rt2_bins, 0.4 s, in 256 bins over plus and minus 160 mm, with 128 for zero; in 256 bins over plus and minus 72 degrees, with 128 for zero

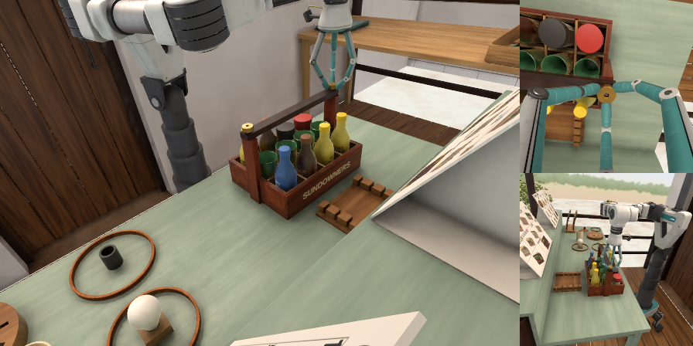R 564 81 229, 0 0 -100, 68 74 0, 20, tips 0 -16 198, 15 8 199, -14 8 199. Base. Camera 819 -732 566, -44 67 -60, 87 48 -9

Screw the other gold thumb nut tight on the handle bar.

0 128 128 128 128 128 117 225 128 128 128 128 128 128 128 128 128 128 128 128
